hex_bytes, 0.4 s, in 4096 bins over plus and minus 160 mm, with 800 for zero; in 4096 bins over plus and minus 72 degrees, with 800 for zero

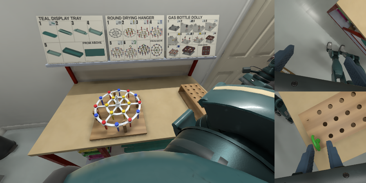R 560 368 377, -31 95 4, 14 0 99, 28. L -545 252 -27, 0 100 0, 79 0 61, 110. Base. Head -37 42. Camera 1414, 0 67 75, 100 0 0

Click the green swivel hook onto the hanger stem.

6D17BE8B08758326B1BFA800800800800800800000800800800800800
